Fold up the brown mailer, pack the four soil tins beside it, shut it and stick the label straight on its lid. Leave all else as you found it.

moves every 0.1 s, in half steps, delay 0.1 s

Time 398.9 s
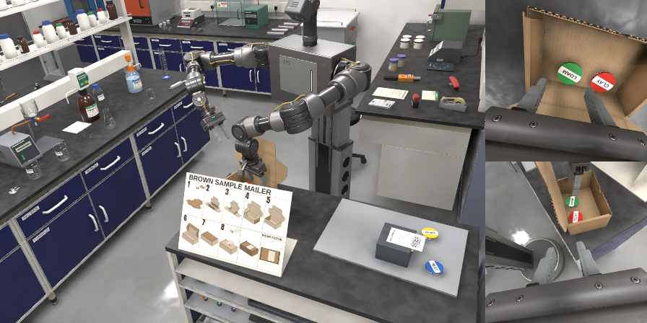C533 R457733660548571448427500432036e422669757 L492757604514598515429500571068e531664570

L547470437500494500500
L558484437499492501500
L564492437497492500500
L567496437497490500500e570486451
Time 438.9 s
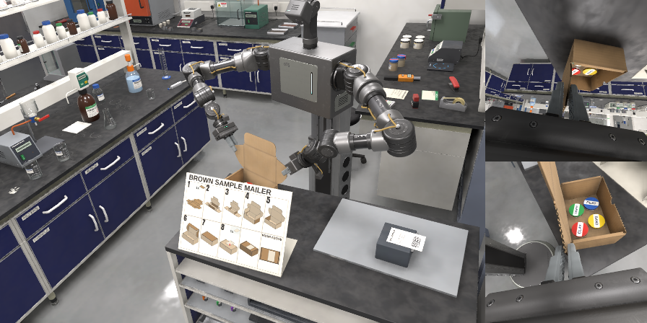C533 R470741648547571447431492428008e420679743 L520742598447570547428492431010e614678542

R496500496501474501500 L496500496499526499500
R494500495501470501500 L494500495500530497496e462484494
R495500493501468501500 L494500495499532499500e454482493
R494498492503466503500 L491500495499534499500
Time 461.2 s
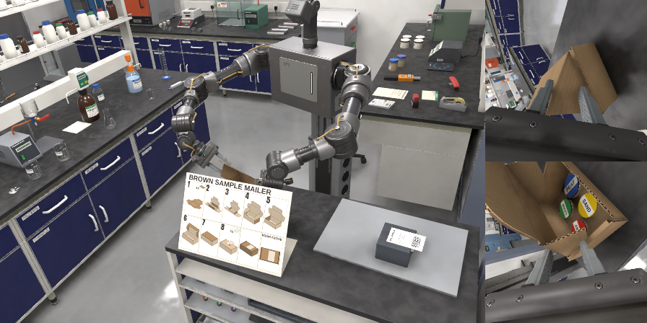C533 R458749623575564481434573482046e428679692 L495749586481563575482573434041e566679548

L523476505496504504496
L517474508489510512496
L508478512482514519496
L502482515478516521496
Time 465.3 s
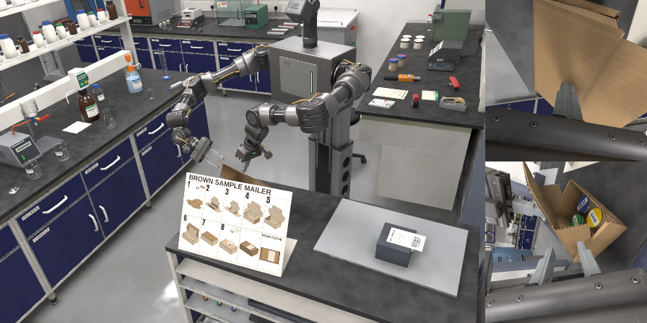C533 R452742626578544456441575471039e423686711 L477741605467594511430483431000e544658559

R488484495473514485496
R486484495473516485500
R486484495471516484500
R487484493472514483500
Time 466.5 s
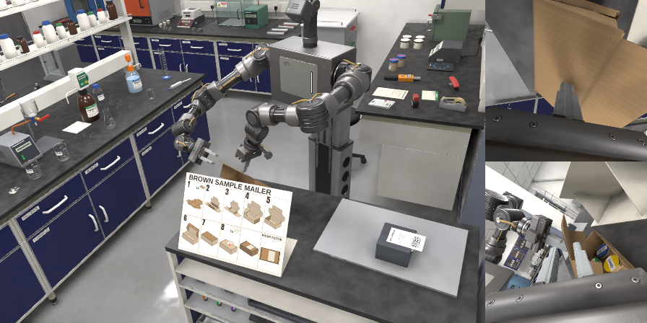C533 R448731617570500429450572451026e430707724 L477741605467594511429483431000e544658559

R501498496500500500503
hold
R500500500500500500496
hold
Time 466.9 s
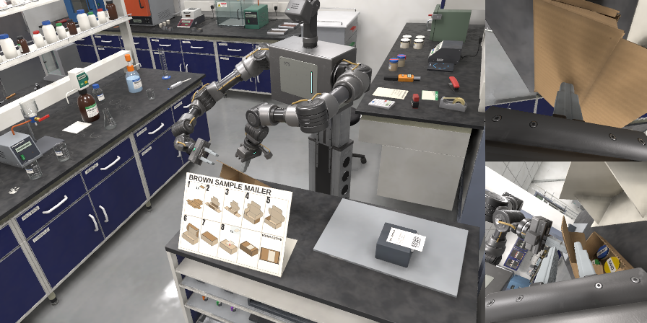C533 R448731616570500429450571451029e430707723 L477741605467594511429483431000e544658559

hold
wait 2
R503500497
R505500494500500500497
R510498490500500500507
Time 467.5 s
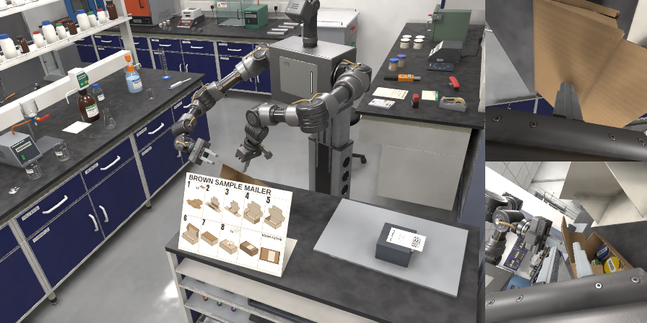C533 R448731616570500429450571451025e430707723 L477741605467594511429483431000e544658559

R511498485499500501505
R513498483
R516498480499500501505
R516496482
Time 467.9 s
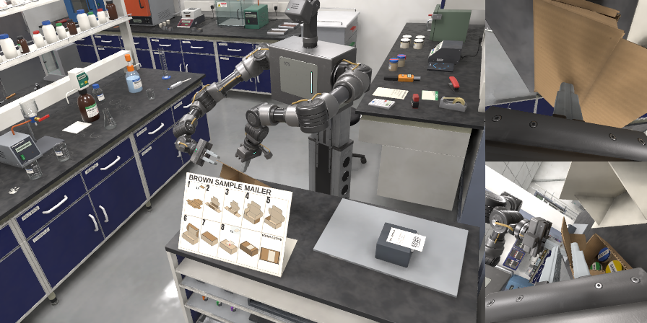C533 R450730613570500429449571451017e431708721 L477741605467594511429483431000e544658559

R514496485
R508498488
R505500491
hold
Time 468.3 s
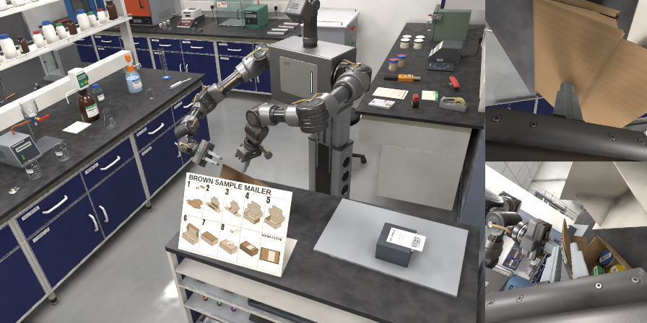C533 R453730610570500429449570450017e432708719 L477741605467594511429483431000e544658559

hold
R500500500500500500493
hold
hold
R500500500500500500497
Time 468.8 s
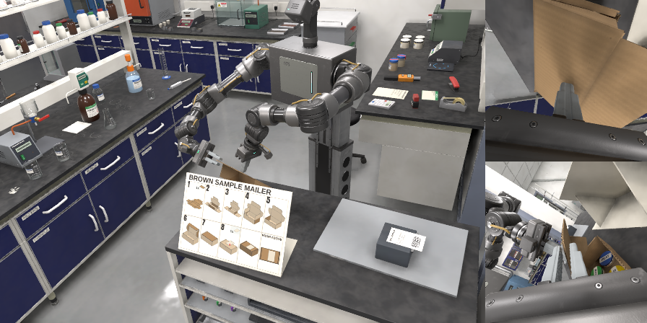C533 R453730609570500429449570451009e432709718 L477741605467594511429483431000e544658559

hold
R500500500500500500497
hold
hold
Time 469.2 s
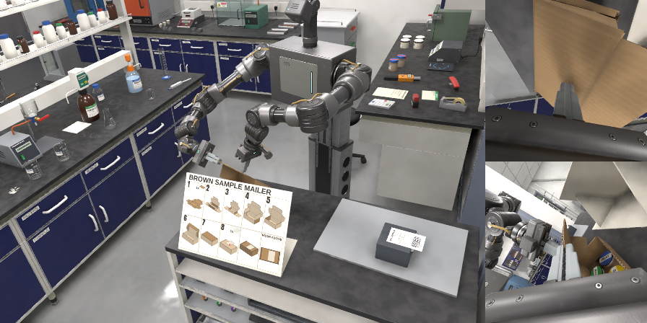C533 R453730609570500429449570450002e432709718 L477741605467594511429483431000e544658559

R500500500500500500504
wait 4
R500500500503500497500 L500500500
R499502499505500494500 L501498501500500500507
R499504499511500488500 L501494501
R500506497516500485500 L500490500500500500506
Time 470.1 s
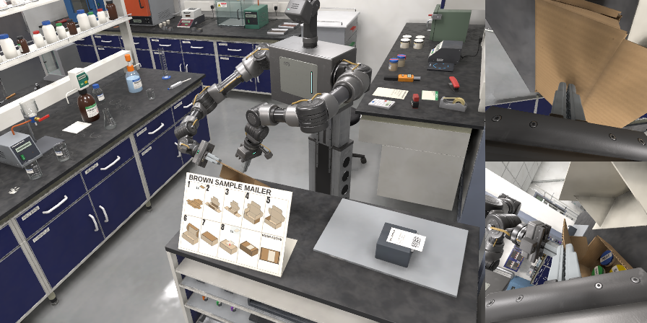C533 R453730609570500428451573452002e432709718 L477741605467594511429483431004e544658559

R498508496521500481500 L501488501
R497510494525500476500 L501488501500500500505
R497512494527500473500 L501490499
R497512494529500472500 L497490497501500499504
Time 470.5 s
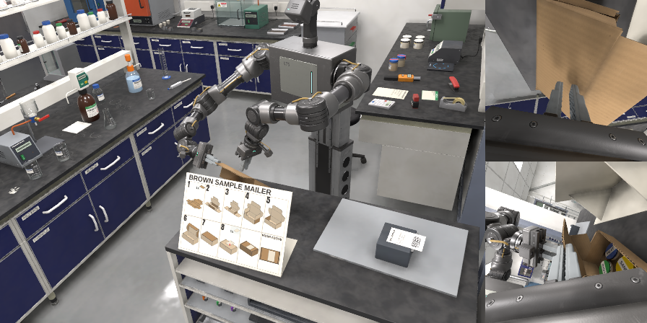C533 R452731608570500428463585464002e433710716 L477738605467594511429483431013e544657559

R497514494529500472500 L496492496
R498514496529500472500 L493492496500500497505
R497514497529500472500 L494492495
R497514497529500472500 L494492495501500499504
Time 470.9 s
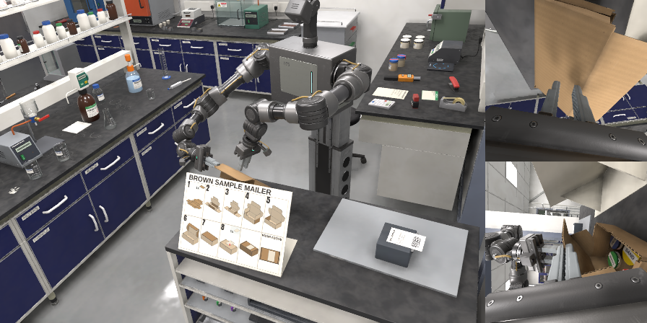C533 R451734607570500428481596482002e434711713 L476737604468594511429484431022e544656559

R497514497529500472500 L496494496501500499500
R500512497529500472500 L494496495500500497505
R500514497529500472500 L494496495
R501514499527500471500e504500490 L494494495500500497504
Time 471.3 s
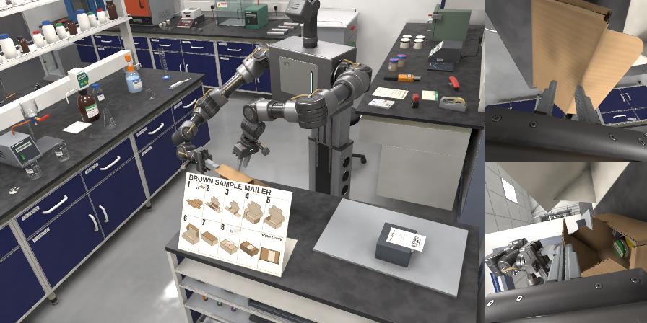C533 R451737607570501428501600501002e435712710 L475736603470595511429486431031e543655559

R500512500527500471500e503500491 L493494496
R501512501527500473500 L491494495501500499505
R501512501529500472500 L493496493501500499500
R503514500529500472500 L494494495500500497504
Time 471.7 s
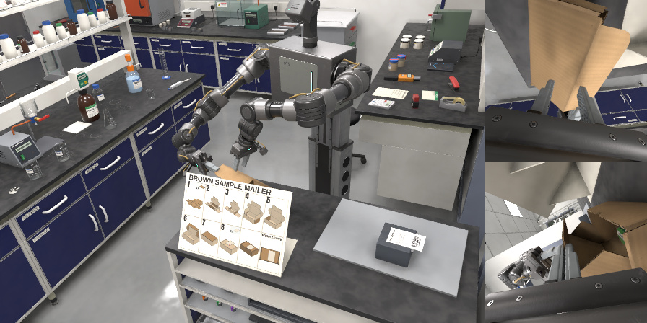C533 R451740607570500428520596520002e436712708 L473734602471595512429487431040e542654560

R504514501529500472500 L494494495500500497500
R504514504527500473500 L494494495500500497504
R504514504529500472500 L493494493
R503512503529500472500 L493496493501498499505
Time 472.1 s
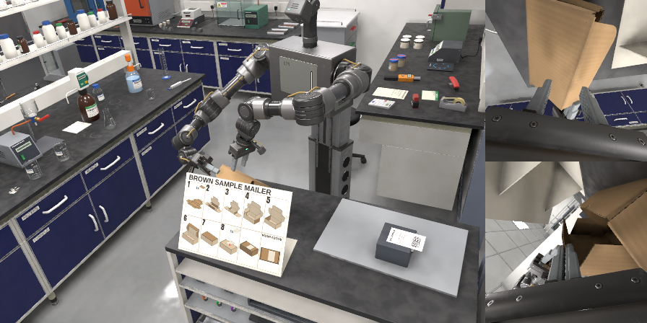C533 R451743607570500428539584538002e438713706 L472733601473595512428488431048e541653561

R503510503527500473500 L494498495
R504510504525500476500 L493500496500500497504
R504510504522500479500 L491500495
R503506503516500485500 L494502495500500497505
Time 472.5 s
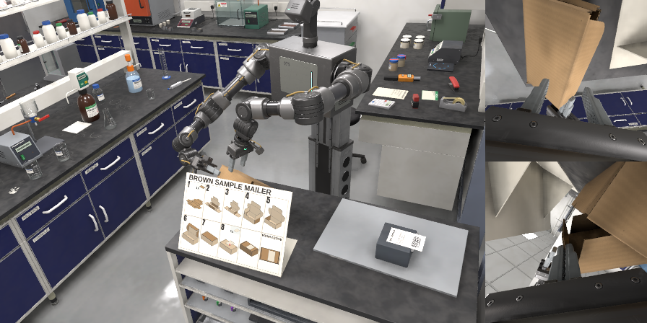C533 R452745608570500428553568552002e439714705 L470733600474596512429490431057e540652562

R501504501511500491500 L495504493
L494506495
L496504496
L499502499
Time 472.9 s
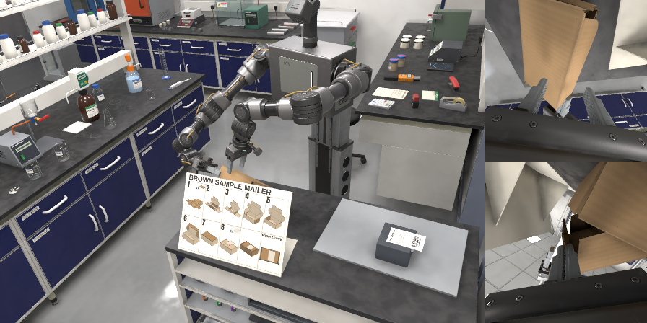C533 R452745608570500428557561555002e440715704 L469734598475596512429491431062e539652563

hold
hold
R497500497496500504500 L499506499500500500505
R496500496490500510500 L497510497501500499504
R494500495485500516500 L499514499
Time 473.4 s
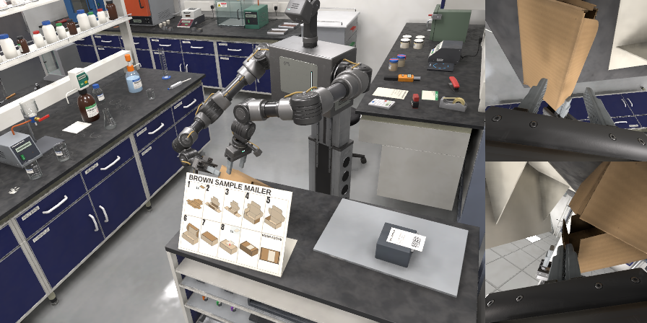C533 R452745608570500428555564554002e439714704 L469735598475596512429491431062e539653563

R494498495481500521500 L497514500500500500500
R494494495477500525500 L499514499
R494492495476500526500 L499514499500500500503
R494492495477500525500 L499514499
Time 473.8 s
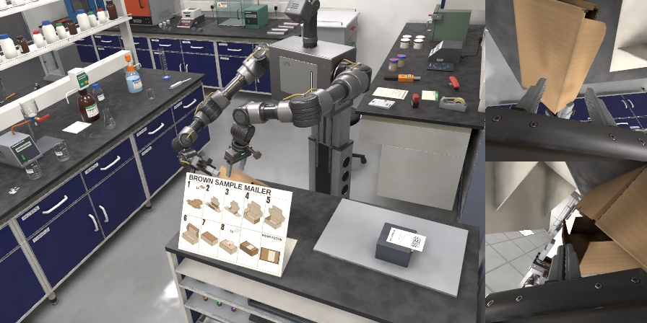C533 R451744607570500428544579543002e439713703 L468738598476596513429491431066e538655563

R494494495478500523500 L499514499
R496494496481500521500 L499512499
R497496497485500516500 L499510499
R497498497490500510500 L501508499
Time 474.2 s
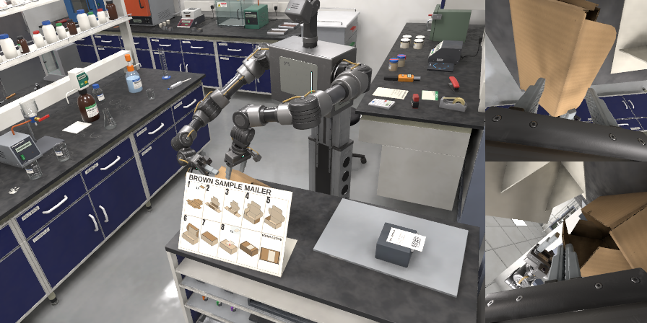C533 R450743606570500429530591530002e437711704 L468740598476596513429491431069e538657563

R499498499495500506500 L501506499
hold
hold
R499500499
hold
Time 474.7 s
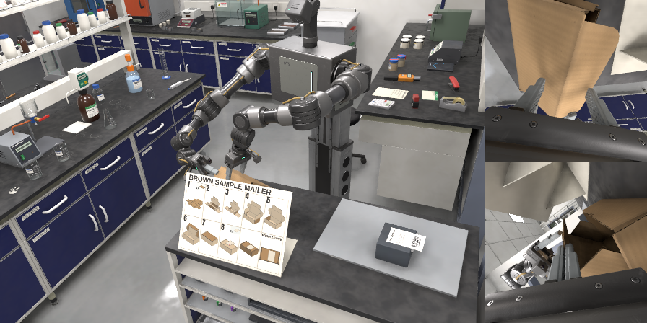C533 R450743606570500429527593526002e437711704 L468741598476596513429491430069e538658563

hold
L500502500
L500504500499500501500
L500506500
L500508500
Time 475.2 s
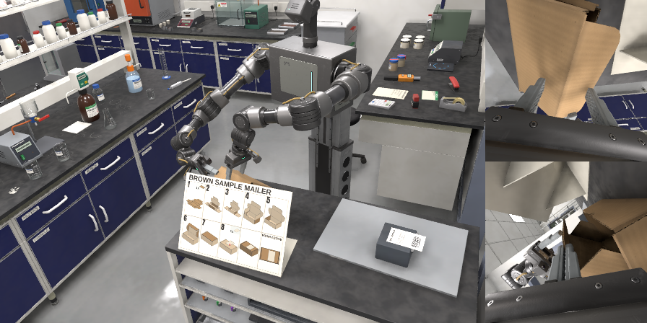C533 R450743606570500429527593526002e437711703 L468742598475596512429491431069e538658563

L501508501
R500500500500502500520 L501506501499500501500
hold
hold
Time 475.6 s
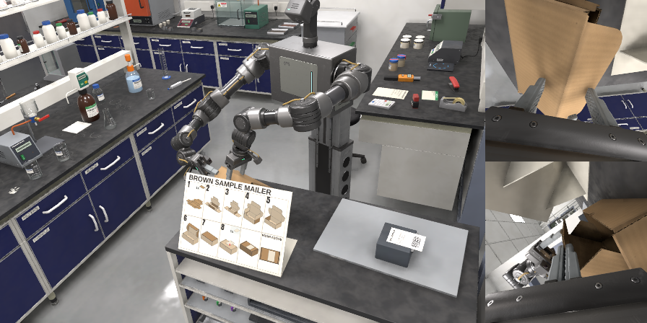C533 R450743606570500429527593526002e437711704 L468743598475596512429490431069e538659563

L500502500
hold
hold
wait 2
R495500506
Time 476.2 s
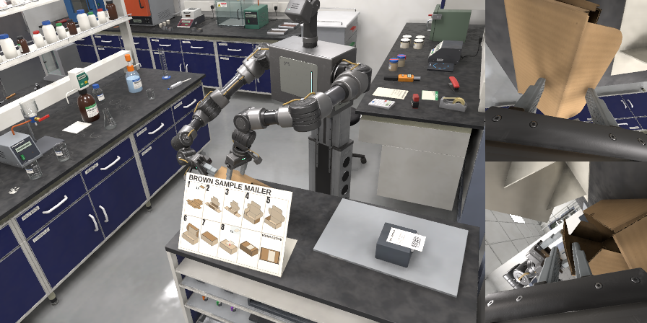C533 R450743606570500428527593526022e437711704 L468743598474596512429489431069e538659563

R488500513
R480498522500498503500
R474496528497498506500
R478496529491496516500
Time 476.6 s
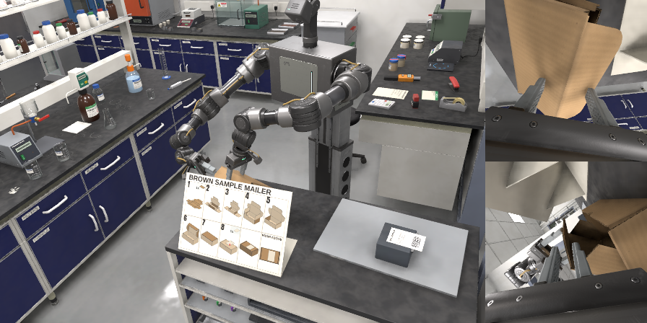C533 R447742609570501429526593526022e436710705 L468743598474596512429489431069e538659563

R490498526484494526503
R496496519481494532500
R499496516483492533496
R502496515482492535500
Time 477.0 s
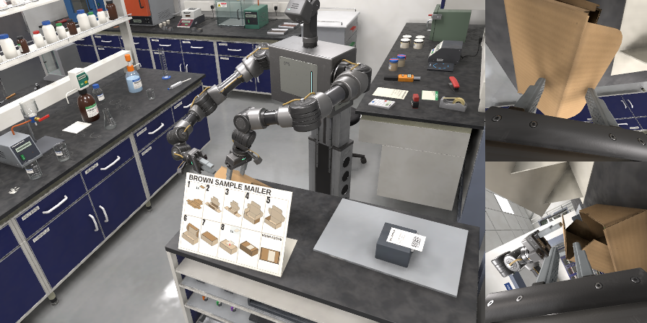C533 R445742614572506431507598516025e433707709 L468743598474596512429489431069e538659563

R503498514480492533500
R503498514481492532500
R502496513481494532500
R500496511481494532500e485482527
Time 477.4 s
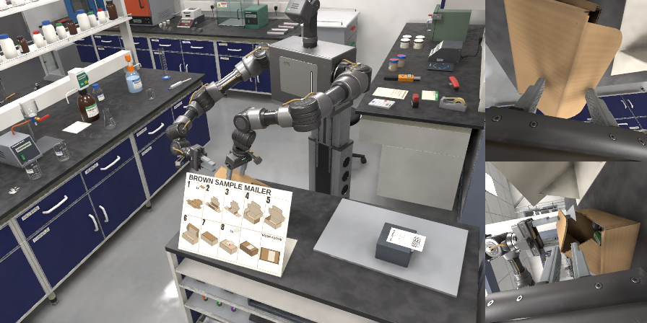C533 R445741617573515434483598503019e430703714 L468743598474596512429490431069e538659563

R503498511483492533500
R503498511483492533503
R503498511481494532500
R502498513481494532500
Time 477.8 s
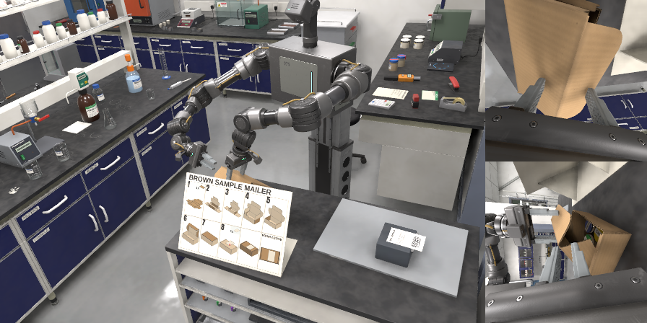C533 R446741619572524435460591489019e427700719 L468743598474596512429489431069e538659563

R502498513481492532494
R502496513480492533500
R503498511483492533493
R503498511483494533500
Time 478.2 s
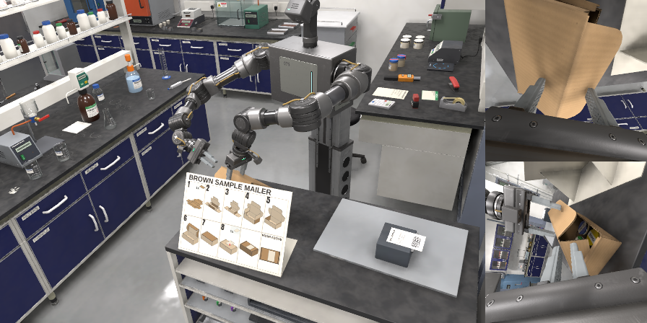C533 R446740622569531434441577475015e425697724 L468743598474596512429490431069e538659563

R505498510481492532500
R505498513483492533500
R506498511483492533500
R509498511483492533500
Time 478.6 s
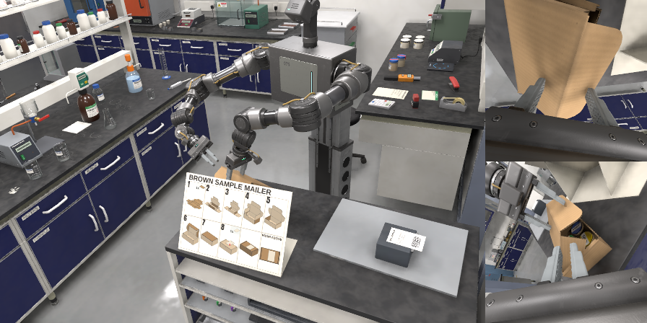C533 R447740624564539434427557463015e424694729 L468743598475596512429490431069e538659563

R512500511483492533497
R515500511484492535507e495482523
R517500511486490533505
R520502511487490534500
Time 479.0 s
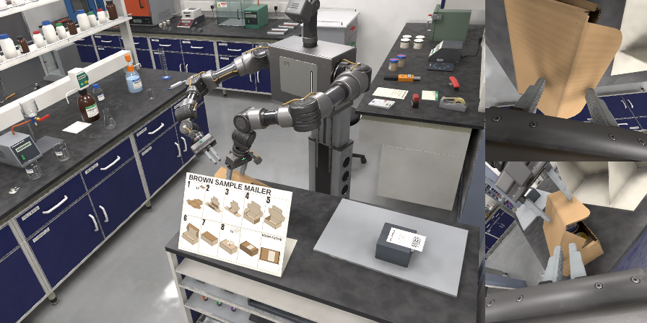C533 R450740626558546432418533453012e423692734 L468743598475596512429490431069e538659563

R527504512489490536500
R534506513490490534500
R540508513493490534500
R550510511496490534500
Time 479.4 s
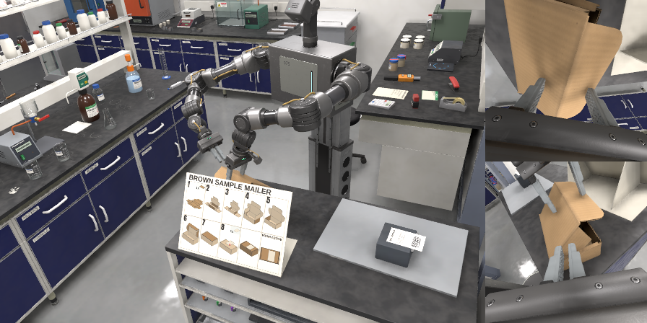C533 R455741629550554432417508445010e423690737 L468743598474596512429489431069e538659563

R558514511500490533497
R561516510503490530500
R560516509504492528500
R558518508504492528500
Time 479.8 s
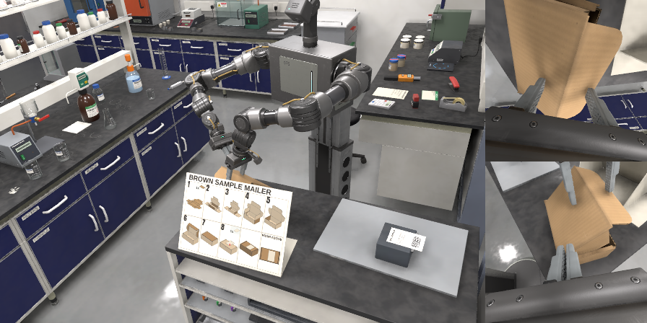C533 R467744631541565436421489439004e423690736 L468743598474596512429489431069e538659563

R558520505505492527497e500502453
R558522499504492525500e502506442
R556526492504494523500
R550534484503494517500
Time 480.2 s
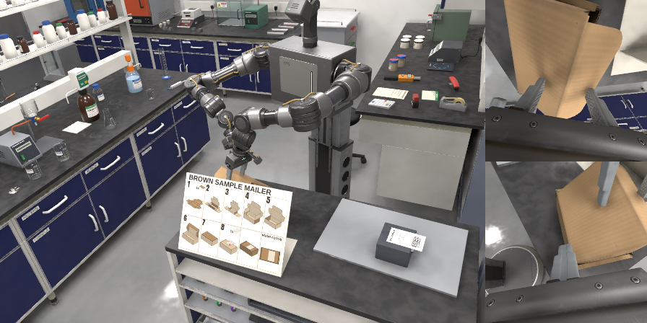C533 R479749631531573439428477435000e423691727 L468743598474596512429489431069e538659563

R542540476503496511500
R533544468
R526542464
R520538467499500501500
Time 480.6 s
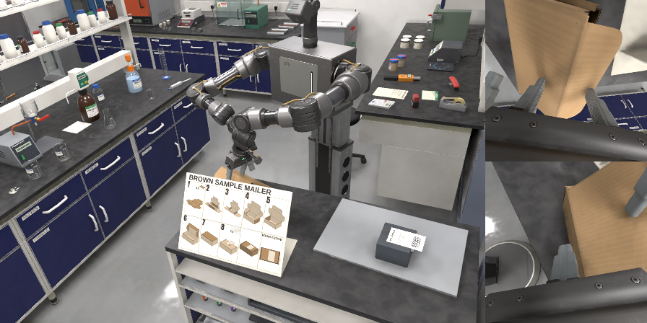C533 R487757626528576441431473433000e426697715 L468743598474596512429489431069e538659563

R517534472
R512524478
R508516486
R504508493
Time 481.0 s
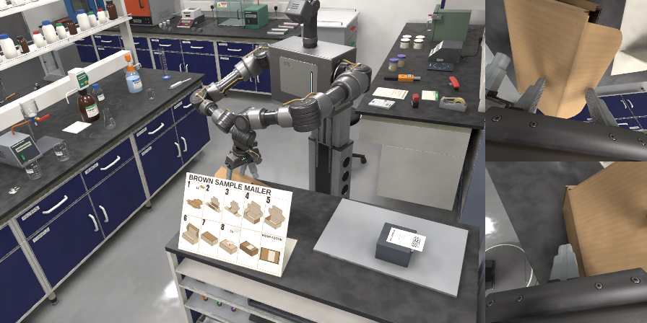C533 R490763620527576441431472433000e430703709 L468743598474596512429489431069e538659563

hold
R500500500
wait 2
R497500497 L500500500501500499500
R496500496 L499500499503500497500
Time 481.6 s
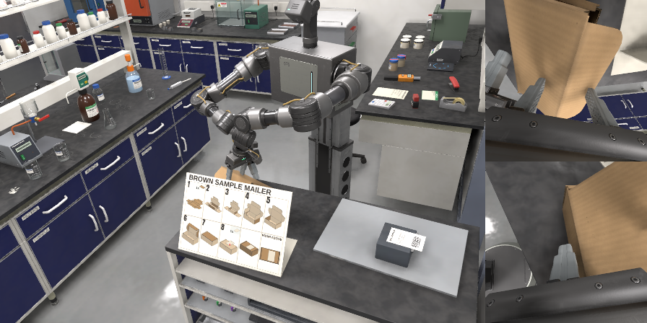C533 R491764619527576441431472433000e431704709 L468743598474596512429489431069e538659563

R494500495 L499500499503500497500
R496498496 L500502500503500497500
R497498497 L500504500504500496500
L501508501507500493500
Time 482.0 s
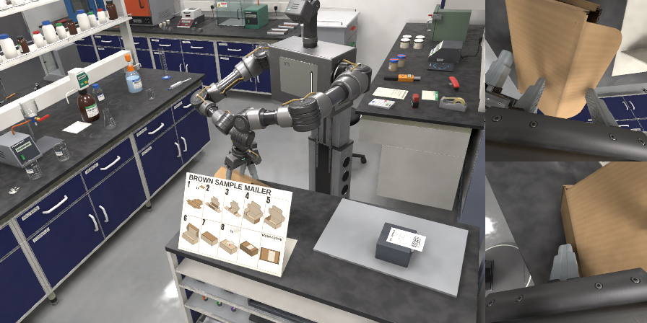C533 R490764619527576441431472433000e431704708 L468743598476596513429492430069e538659563

L501510501508500491500e490500507
L502512504510500490500
L502512504510500490500
L503514506510500490500
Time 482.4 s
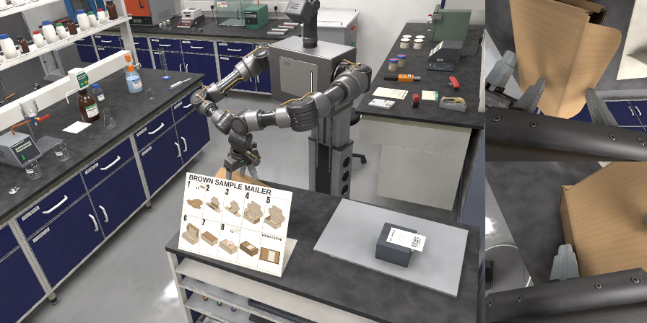C533 R489763618527576441431472433000e431703708 L468745598482597518428500430069e536660565

L504514504508500491500
R500500500 L506514505508500494500
L506512505507500495500
L506512505505500494500
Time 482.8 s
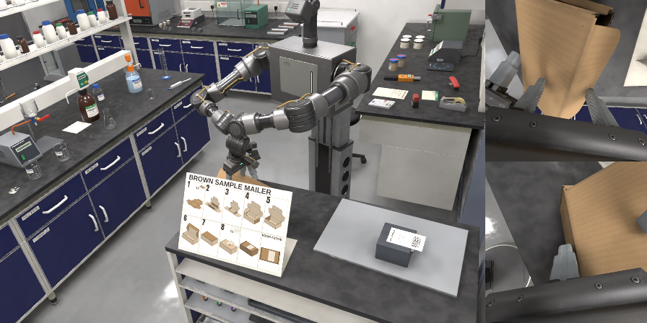C533 R489764618527576441431472433000e431703708 L469747598487596524429508430069e534662566

L506510505
L506510505504500496500
L504508504
L504508504503500497500
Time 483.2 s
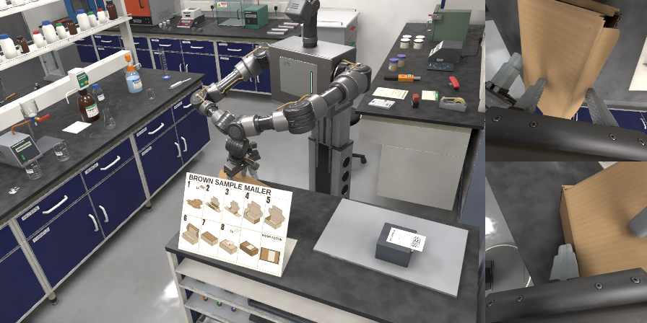C533 R489764618527576441431472433000e431703708 L470749599490596527429512431069e534663567

hold
L504506501
L504504501501500499500
hold
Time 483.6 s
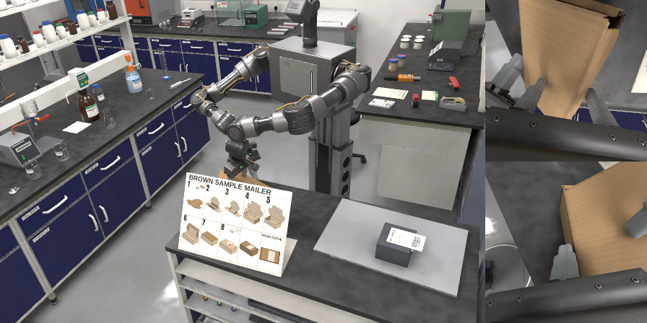C533 R489764618527576441431472433000e431703708 L470750600491596528429513431069e534664567

hold
L501502501
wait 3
L504502504499500501500
L506504505
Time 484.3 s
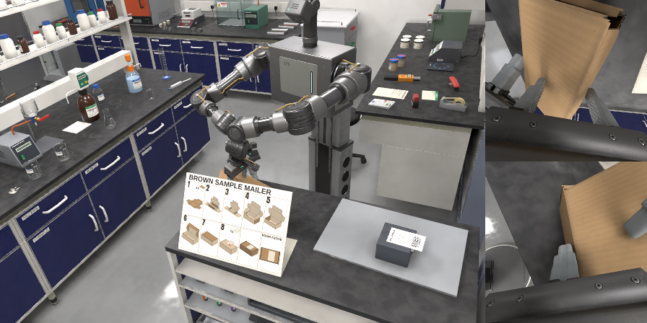C533 R489764618527576441431472433000e431703708 L470750600491596528429514431069e534664567

L506504505499500501500
L506506505
L504508504501500499500
L501508501503500497500
